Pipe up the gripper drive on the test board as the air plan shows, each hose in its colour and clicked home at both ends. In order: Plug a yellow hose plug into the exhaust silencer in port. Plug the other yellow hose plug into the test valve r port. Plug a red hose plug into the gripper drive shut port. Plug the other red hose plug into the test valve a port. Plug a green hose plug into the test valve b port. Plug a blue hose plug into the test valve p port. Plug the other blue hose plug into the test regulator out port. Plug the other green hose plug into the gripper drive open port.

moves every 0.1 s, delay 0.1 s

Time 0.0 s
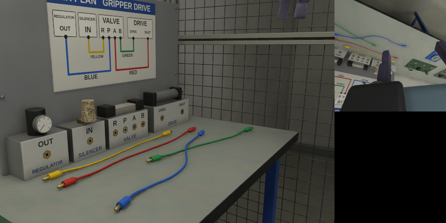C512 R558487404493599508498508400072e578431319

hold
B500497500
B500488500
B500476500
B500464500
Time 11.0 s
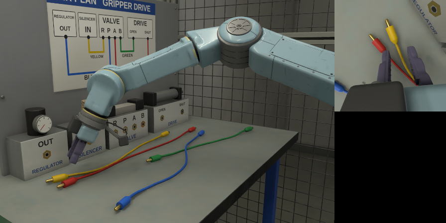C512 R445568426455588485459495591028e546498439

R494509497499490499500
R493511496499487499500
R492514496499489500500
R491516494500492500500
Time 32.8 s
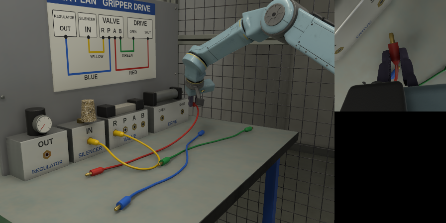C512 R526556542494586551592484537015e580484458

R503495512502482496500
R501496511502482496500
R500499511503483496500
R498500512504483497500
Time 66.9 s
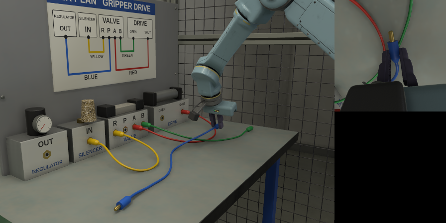C512 R543567505518593532584502445015e572466439

R480487478500482500500
R480488478500482500500
R479489478500482500500
R477489479500481500500
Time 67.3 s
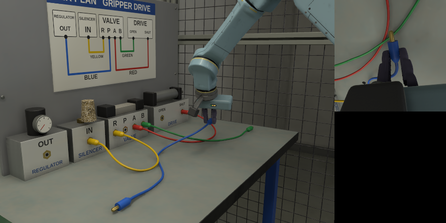C512 R535561495509593536595502470015e574460432

R476490481500481499500
R476491483500482500500
R475493483500482500500
R474493484500482500500
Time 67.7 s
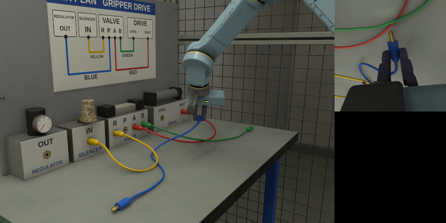C512 R524557486499593537600502498015e575456428

R473493487500482500500
R472495489500481500500
R472496491500482500500
R471497494500482500500
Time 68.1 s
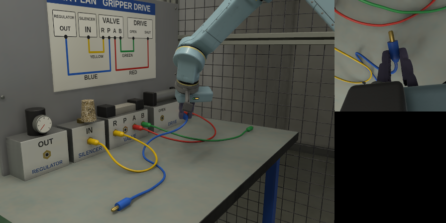C512 R513554480489593536597501526015e574456427

R470498496500482500500
R469499499500482500500
R469499502500482500500e495516518
R468501506500482500500
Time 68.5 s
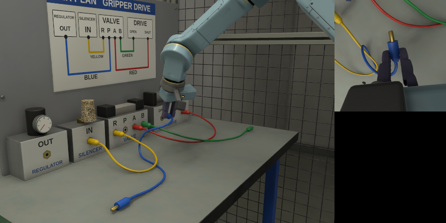C512 R500553478481593532586501551015e572461431

R467502510500482500500
R466503512500482501500
R469503514500483501500
R477502513500488500500
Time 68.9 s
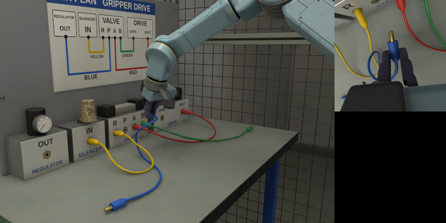C512 R485554482473593525569501572015e568471440

R484502509500492500500
R492501504
hold
hold
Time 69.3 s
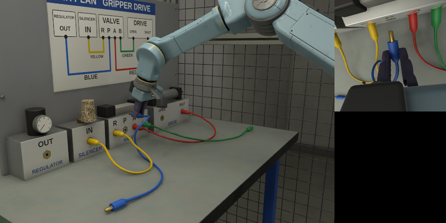C512 R478554486470593521559501581015e564479444

hold
R500507500500499500500
R500515500
R500525501
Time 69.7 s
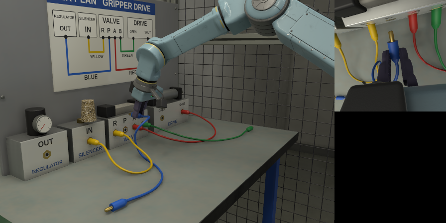C512 R478556486470593521558501581015e564480445

R499529502
R496525503
R493518505
R493509505
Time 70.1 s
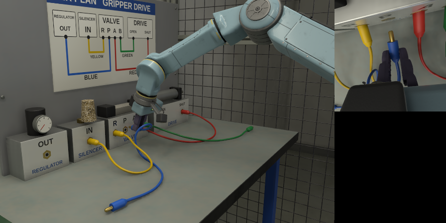C512 R477566487470593521558501581015e562485446

R493502505
R493499504
R493500504
R492500506
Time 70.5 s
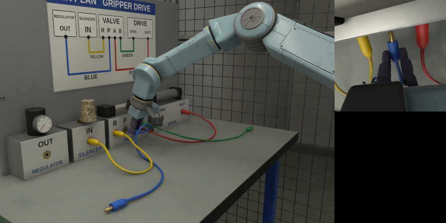C512 R474569489470593521558501581015e559489447

R491500507
R489500507
R489500507
R490501507
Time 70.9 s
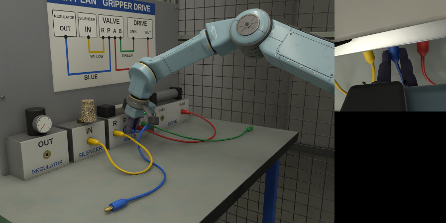C512 R472569491471593520559501581015e556493447

R494500504
R498500502
R501500499
hold
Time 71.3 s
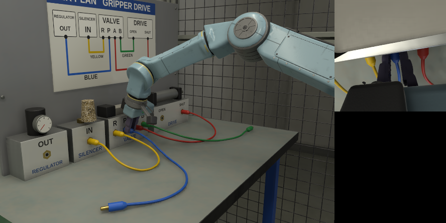C512 R471569491471593520559501581015e556494447

R501500499
hold
hold
hold
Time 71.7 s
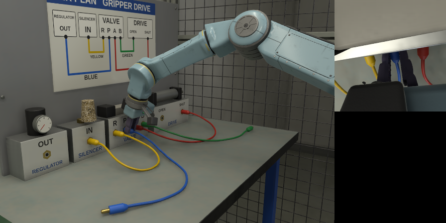C512 R471569491470593521559501581015e556493447

hold
hold
hold
hold
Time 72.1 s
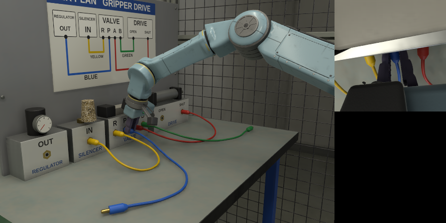C512 R471569491470593521558501581015e556493447

hold
R501500499500500500513
hold
hold
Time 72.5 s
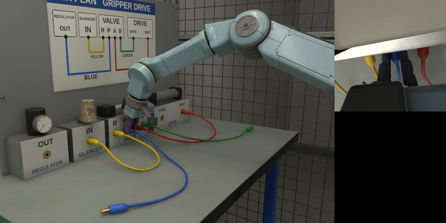C512 R471569491470593521559501581017e556493447

R501500500
hold
R501495498e504497502
R502487496
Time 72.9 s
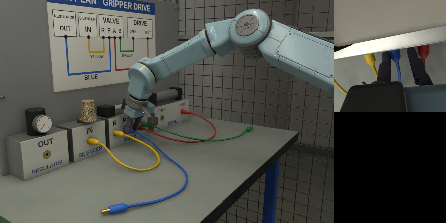C512 R471569491469593521558501581028e557493447

R505482488501495500500
R508481479501488501500
R510483468501484501500
R511487457500484501503
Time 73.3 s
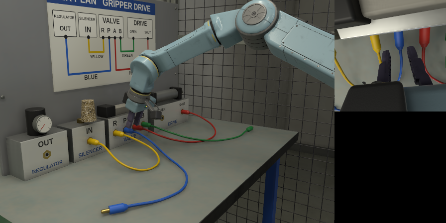C512 R473562486467592520551500586028e561485447

R510492448500485501503
R510496447501487501500
R510498447501488500500
R509500446500489500500
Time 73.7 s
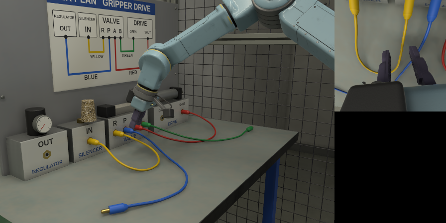C512 R478558465462592513531500595031e568472442

R508502446500489500500
R508503446500489501500e502485484
R508503446500489501500
R507504447500490501500
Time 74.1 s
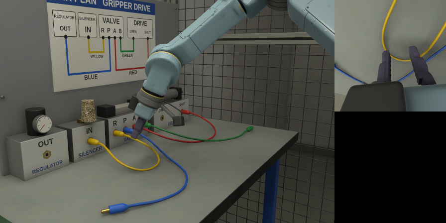C512 R481558441459591507515499599031e569464434

R506506445500490500500
R506507445500489500500
R505509447500489501500
R504510448500489501500
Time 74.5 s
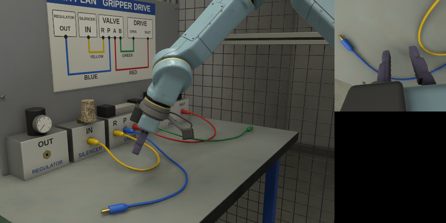C512 R484561417458591500499499600031e567459424

R503512448500487501500
R502513451500486501500
R500513460500488501500
R499510475500491501500
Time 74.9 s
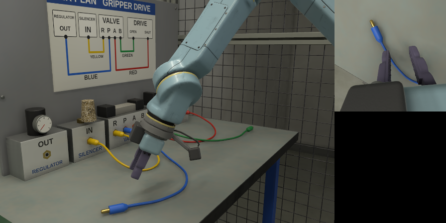C512 R486566395457590492480499598031e560457411

R499505488
R500502496500498500500
hold
hold
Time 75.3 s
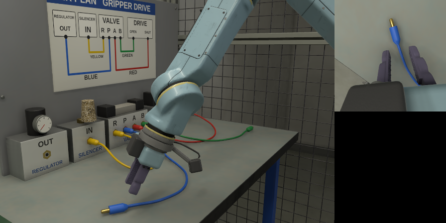C512 R486568388457590489471498596031e557458408

R496505500
R491511498499500500500
R488517497
R488520498
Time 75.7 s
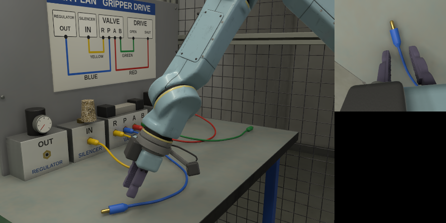C512 R484571387457590488471499596031e555460408

R490517497
R494512498500501500469
R497506501
R498502502
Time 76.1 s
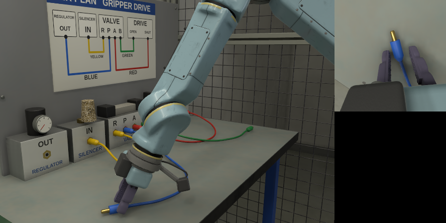C512 R480578386458590488471500596031e548465404

hold
R500500501
hold
hold
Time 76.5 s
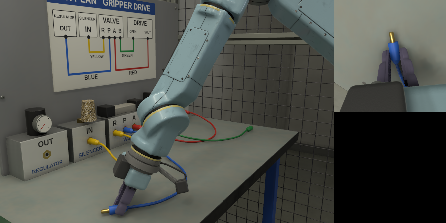C512 R479579387457590488472499596016e548466404

hold
hold
R500492501
R498484502500503500500
R493475508499509500500e514493516
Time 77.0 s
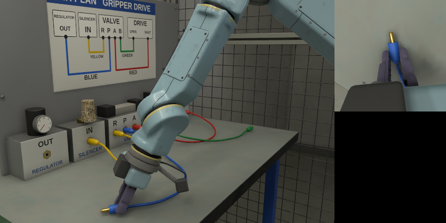C512 R479578387458590488472499596015e549465406

R486469514497514499500e514495518
R479468522497518499500e511497516
R474471525497519500500
R470475531497519500500
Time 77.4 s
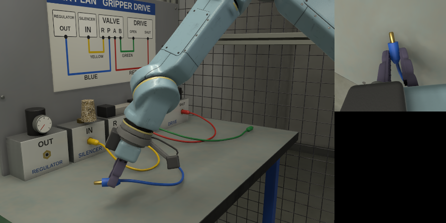C512 R474565393457590494491503600015e554463412

R467479534496518500500
R464482536497518501500
R464486536497519501500
R463490537497519501500
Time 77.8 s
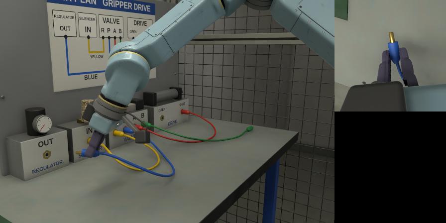C512 R459556408456590502519508598015e552467416

R463495536497519501500
R465498533497519502500
R470501529498517502500
R478503522499513501500
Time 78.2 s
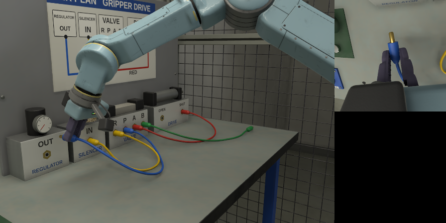C512 R444553423457590510546513588015e543478416

R486503512499509501500
R493501505
hold
hold
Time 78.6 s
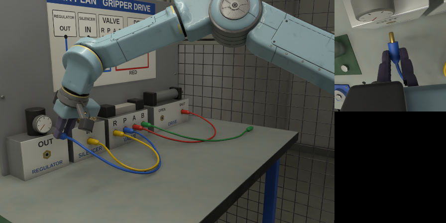C512 R437554429457589514558515580015e538486415

hold
R500507499
R499515499
R497524498
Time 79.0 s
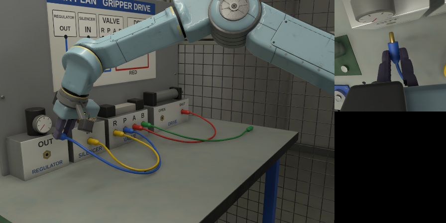C512 R437555429457589514558515580015e537486415

R496529497e492516502
R494526499e492518503
R492519503
R492509505
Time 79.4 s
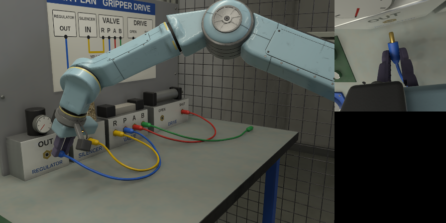C512 R435566429457589514558515580015e534492416

R493503504
R493499504
R493499505
R492500506
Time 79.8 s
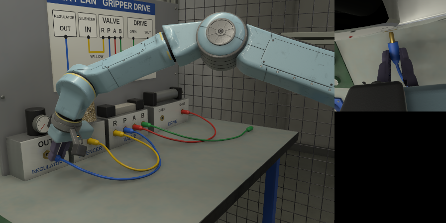C512 R432568431457589514558515580015e532498416

R491500506
R489500508
R489500508
hold
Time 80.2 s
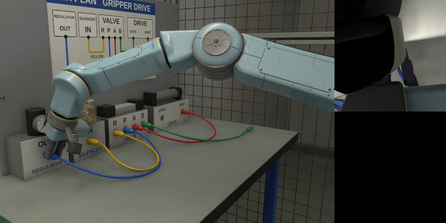C512 R429568432458590514559514580015e529503415

hold
R497500502
R501500500
R501500499
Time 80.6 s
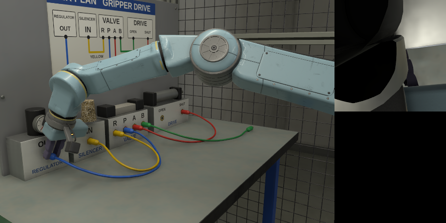C512 R428568433459590514558514580015e529505414

hold
hold
R501499499500500500513
hold
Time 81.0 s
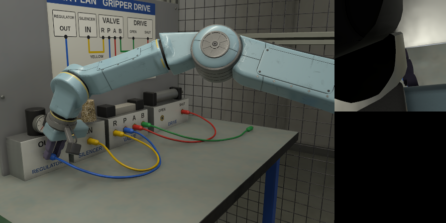C512 R428569433457589515558515580015e529504415

hold
hold
R502496499
R504489497
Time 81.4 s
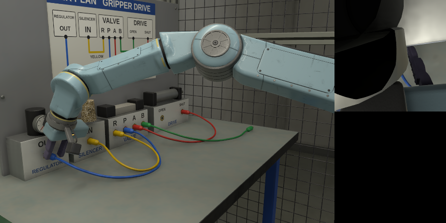C512 R429568433457589515558515580029e530503415

R509485499501504500500
R516485504501511499500
R527486512501515499500
R538489521501517499500
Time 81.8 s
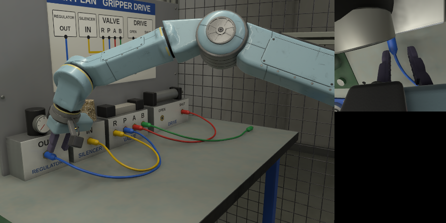C512 R433563433459589518564514576029e532495414

R545491528501516499506
R547494529501514498500e525467508
R547496529501513498500e525472509
R546497529501512499500
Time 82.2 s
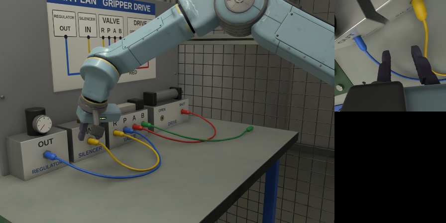C512 R451559444465589529580512559035e542479416

R546498530500511499500
R546499530500510498500
R546500531500509498500
R546500530501509499500
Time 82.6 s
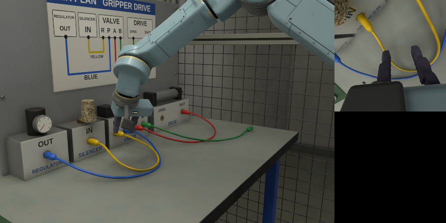C512 R471558457472590534589510545035e552469419

R545501531501509499500
R545501531500509499500
R545502531500509499500
R545502530500509499500
